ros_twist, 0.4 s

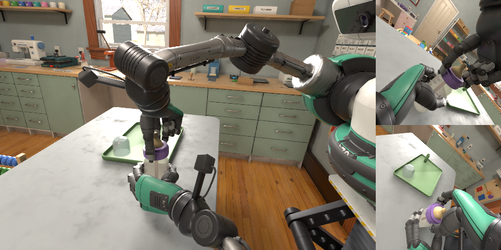R 548 18 939, 0 0 -100, -3 -100 0, 51, tips 14 11 124, 24 77 126, 6 77 125, -10 42 56, -22 42 51. L 551 15 883, 23 -96 -18, -97 -23 -2, 46, tips 16 -14 124, 21 -75 125, 4 -76 125, -13 -77 122, -27 -87 110. Base. Camera 423 410 1174, 13 -91 -39, -99 -16 5

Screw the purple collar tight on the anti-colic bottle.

right_twist: {linear: {x: 0.002, y: 0.000, z: 0.001}, angular: {x: -0.01, y: -0.01, z: 0.04}}
right_gripper: {position: 0.053}
right_thumb: {thumb_x: -0.006, thumb_y: -0.056, thumb_z: 0.007}
right_index: {index_x: 0.003, index_y: 0.030, index_z: 0.005}
right_middle: {middle_x: 0.001, middle_y: 0.032, middle_z: 0.005}
right_ring: {ring_x: 0.001, ring_y: -0.002, ring_z: 0.000}
right_little: {little_x: 0.000, little_y: 0.000, little_z: 0.000}
left_twist: {linear: {x: 0.000, y: 0.000, z: 0.000}, angular: {x: 0.00, y: 0.00, z: 0.00}}
left_gripper: {position: 0.032}
left_thumb: {thumb_x: 0.000, thumb_y: 0.000, thumb_z: 0.000}
left_index: {index_x: 0.000, index_y: 0.000, index_z: 0.000}
left_middle: {middle_x: 0.000, middle_y: 0.000, middle_z: 0.000}
left_ring: {ring_x: 0.000, ring_y: 0.000, ring_z: 0.000}
left_little: {little_x: 0.000, little_y: 0.000, little_z: 0.000}
cmd_vel: {linear: {x: 0.000, y: 0.000}, angular: {z: 0.000}}
